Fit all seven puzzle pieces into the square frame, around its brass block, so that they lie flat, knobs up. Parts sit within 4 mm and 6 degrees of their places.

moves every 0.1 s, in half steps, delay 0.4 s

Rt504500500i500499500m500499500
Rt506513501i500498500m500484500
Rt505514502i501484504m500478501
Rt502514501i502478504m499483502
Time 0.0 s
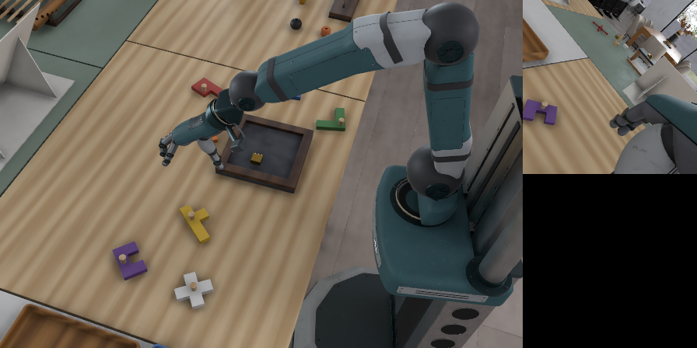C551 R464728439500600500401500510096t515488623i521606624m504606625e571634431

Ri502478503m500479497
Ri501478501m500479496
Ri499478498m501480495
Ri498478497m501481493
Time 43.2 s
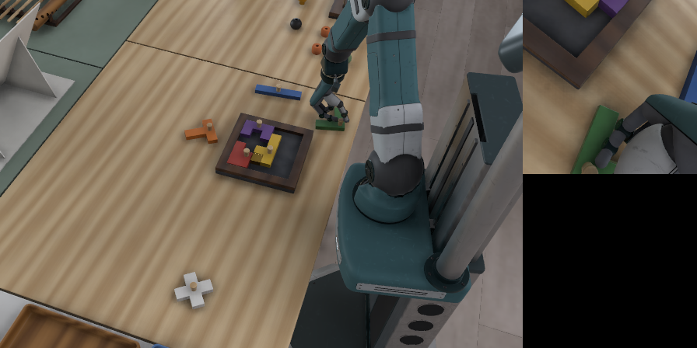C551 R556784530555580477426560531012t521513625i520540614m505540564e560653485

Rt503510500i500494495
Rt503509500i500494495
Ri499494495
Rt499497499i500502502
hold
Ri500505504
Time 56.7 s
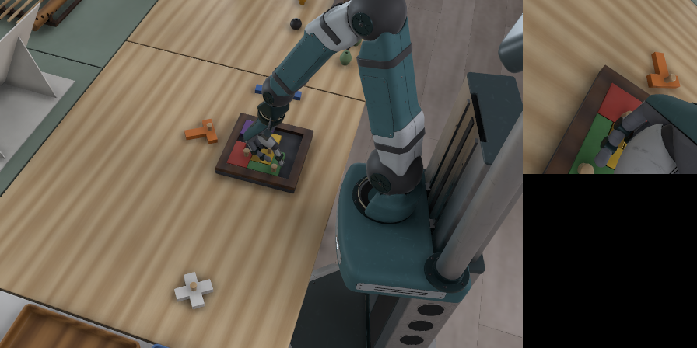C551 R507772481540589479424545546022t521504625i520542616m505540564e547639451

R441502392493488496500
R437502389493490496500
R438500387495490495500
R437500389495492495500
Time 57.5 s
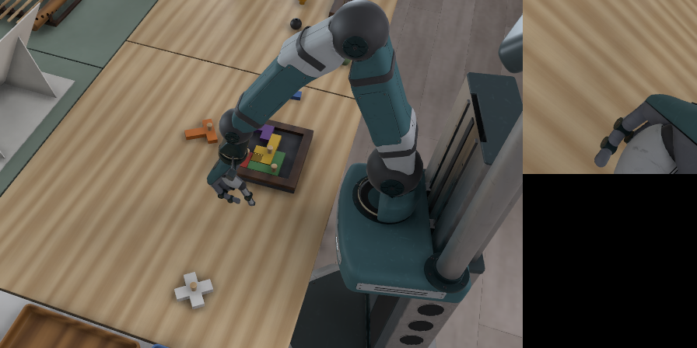C551 R486771444548585479421553531022t521504625i520542616m505540564e538640439

R440502394500500494500
R444506401499504496500
R452512412501504496500
R462520433
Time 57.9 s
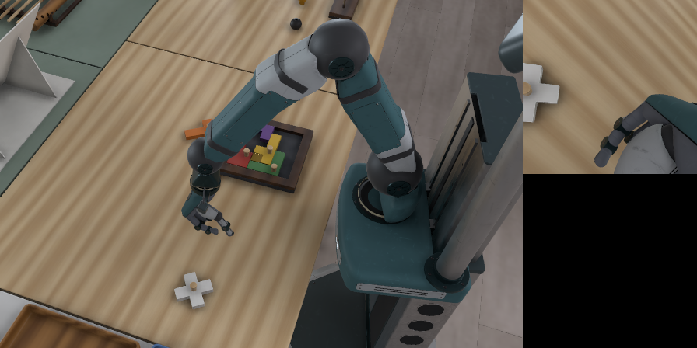C551 R474771422553582480422557527022t521504625i520542616m505540564e529644431

R474526453501502498500
R486522475
R496518493
hold
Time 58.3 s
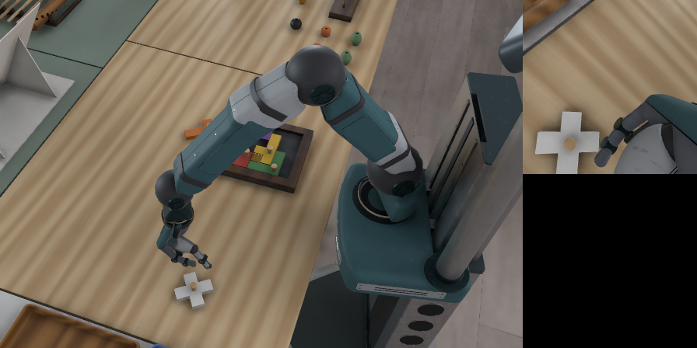C551 R464773402556580479425560528022t521504625i520542616m505540564e520650422

hold
hold
R498506499
R498512499
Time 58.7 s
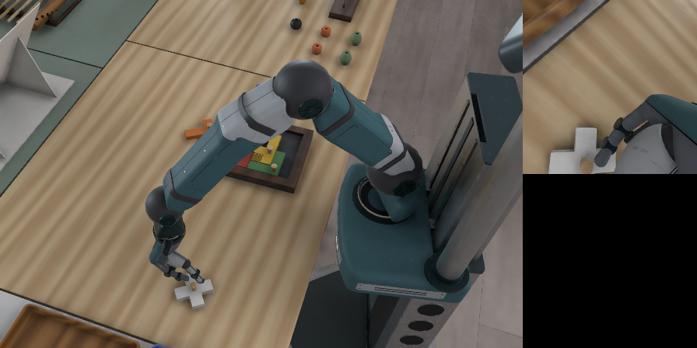C551 R461777397557580479426561529022t521504625i520542616m505540564e515655418

R498520499
R499522502
R499522502
R500518500
R502512499
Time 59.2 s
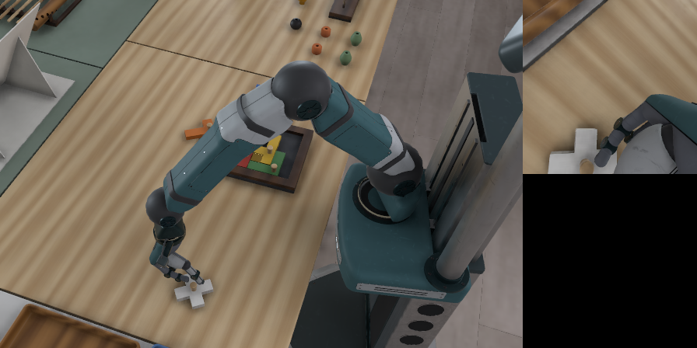C551 R461779397556580479426560529022t521504625i520542616m505540564e514656418

R504506499
hold
hold
hold
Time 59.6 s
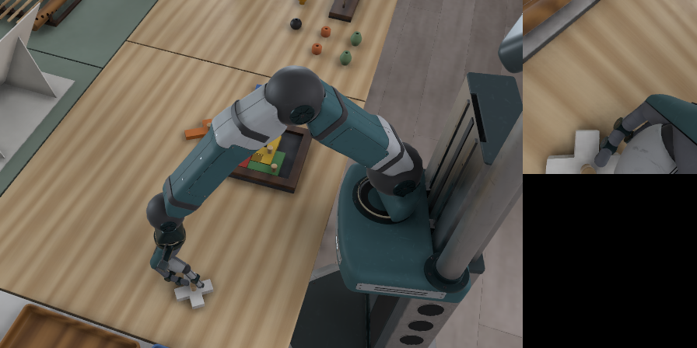C551 R461783398557580479426560529022t521504625i520542616m505540564e512658418

Rt499515500i500498498
hold
hold
Rt500510500i499498498
Rt500512499i498497497
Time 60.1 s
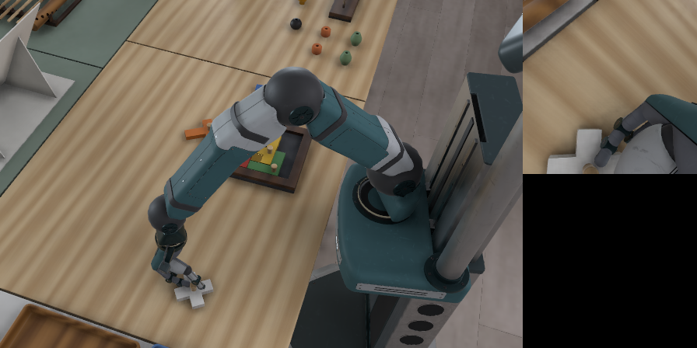C551 R461784397556580479426560529021t521504625i520541616m505540564e511658417

Ri498496496
Rt502512499i497494495
Rt503511499
Rt503510500
hold
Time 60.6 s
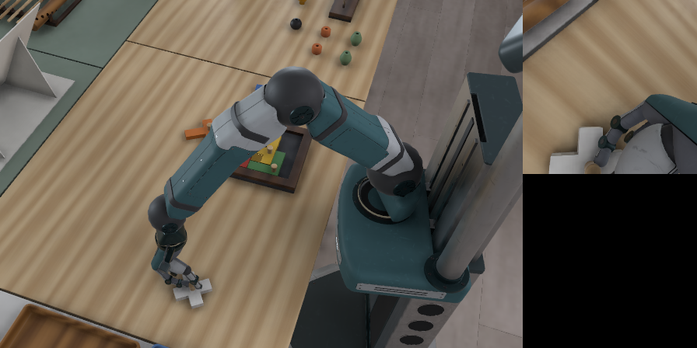C551 R461784397556580479426560529011t520515625i521541614m505540564e511658418

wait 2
R500490500
R502476501
R504458507500502500500
R507446521
R513440543500504500500
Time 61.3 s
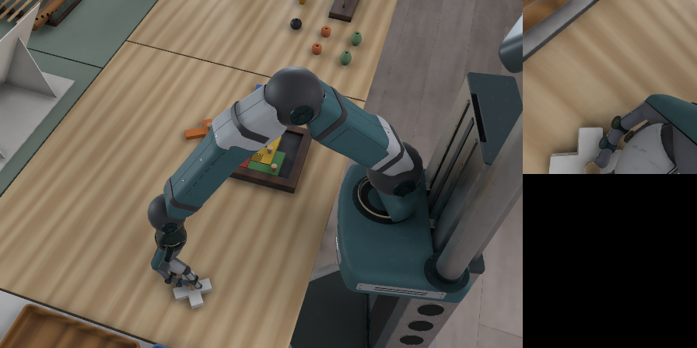C551 R461784397556580479426560529010t520515626i520540613m505540564e511658418

R520446568500506500500
R529462591500510500500
R534480607500512500500
R536492616500514500500
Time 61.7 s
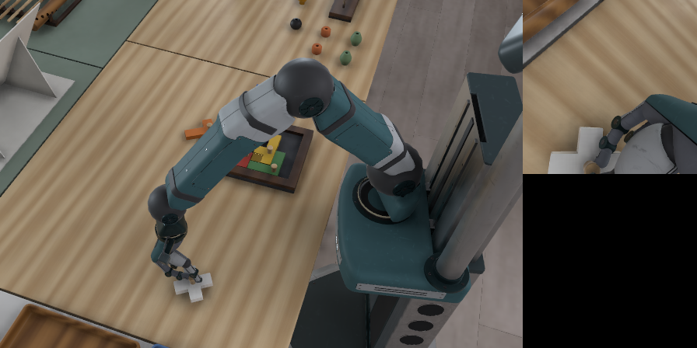C551 R462776399556580478426560529009t521516626i520540614m505540564e516653419

R536498616500516500500
R538500618500518500500
R538500618500518500500
R538500618500520500500
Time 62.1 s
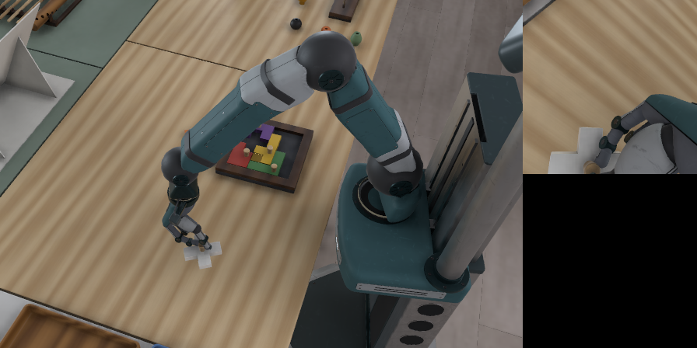C551 R467767417554580474427560534010t521516626i520540614m505540564e525646428

R538500618500520500500
R537500620500520500500
R538502618500520500500
R539502619501518502500
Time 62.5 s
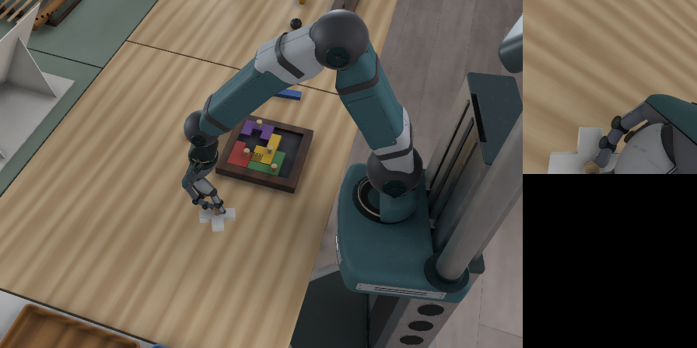C551 R475767442550581468432559543010t521516626i520540614m505540564e530643438

R539500619501518502500
R538500618502518501500
R536502618500516500500
R534502615502514501500
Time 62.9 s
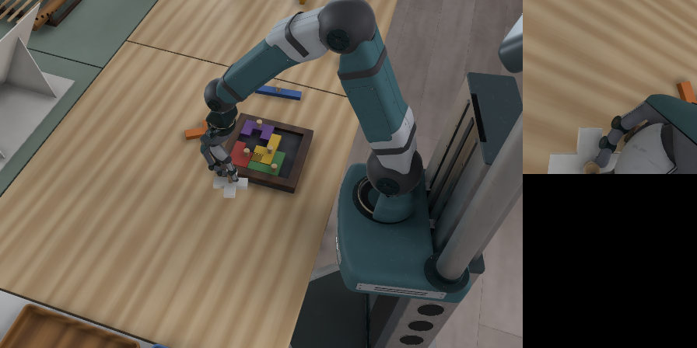C551 R482767466544581460440559553010t521516626i520540614m505540564e534643448

R533502605502512501500
R527506582502508501500
R519512559502504501500
R509512534
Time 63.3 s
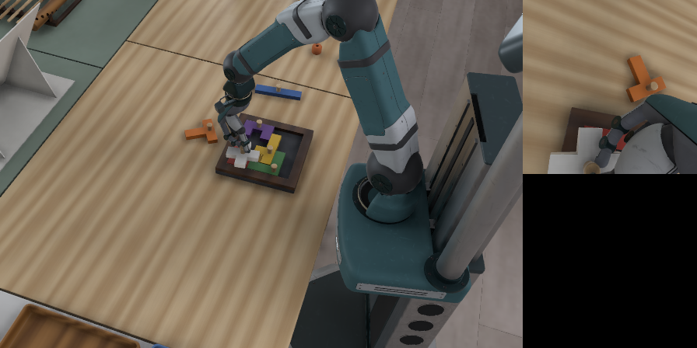C551 R490767491538581456447559561010t521516626i520540614m505540564e537645459

R504510514500502500500
R501506504
hold
hold
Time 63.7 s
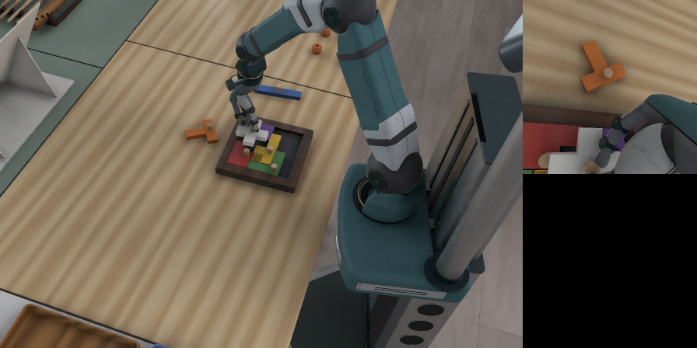C551 R496768508535582454451558565010t521516626i520540614m505540564e538648467

hold
R501502498503500503500
R501504496505502504500
R503504497503504503500
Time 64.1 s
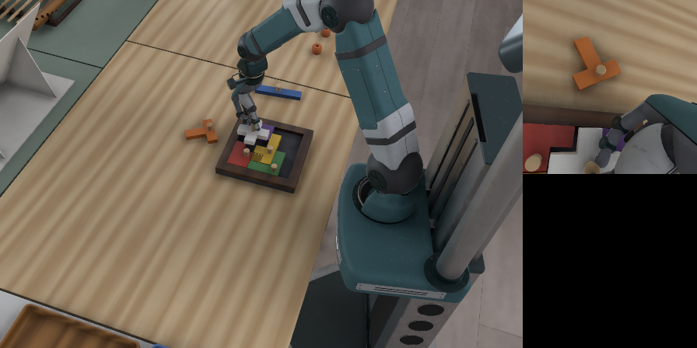C551 R496770510534582453451558565010t521516626i520540614m505540564e537650469

R500508500
R500514500
R500518500
R500516500
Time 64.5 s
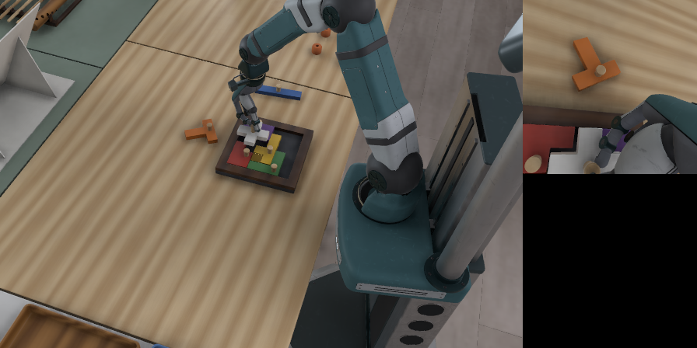C551 R496770510532583455451556567010t521516626i520540614m505540564e538649468

R500514500
R500510500
R500508500
R500506500
